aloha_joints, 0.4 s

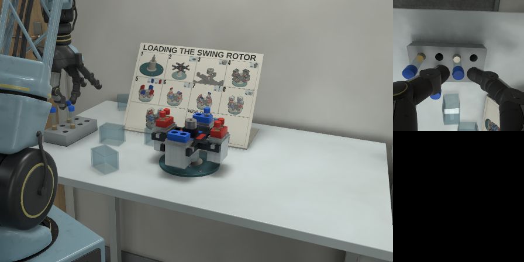R joints -27 25 29 101 -16 55 43, 492 488 111, 5 2 -100, 94 34 6, 25, tips 0 -26 176, 30 125 157, 0 23 178, -30 125 157. Torso joints 321. Base. Camera -213 -663 514, 70 61 -36, 67 -74 3
[-0.471, 0.432, 0.499, 1.763, -0.285, 0.967, 0.742, 0.17, 0.000, -0.026, 0.176, 0.030, 0.125, 0.157, 0.000, 0.023, 0.178, -0.030, 0.125, 0.157, 0.321, 0.000, 0.000, 0.000]

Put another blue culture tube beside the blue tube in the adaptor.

[-0.473, 0.434, 0.498, 1.764, -0.286, 0.964, 0.744, 0.16, 0.000, -0.025, 0.176, 0.030, 0.125, 0.157, 0.000, 0.022, 0.178, -0.030, 0.125, 0.157, 0.321, 0.000, 0.000, 0.000]
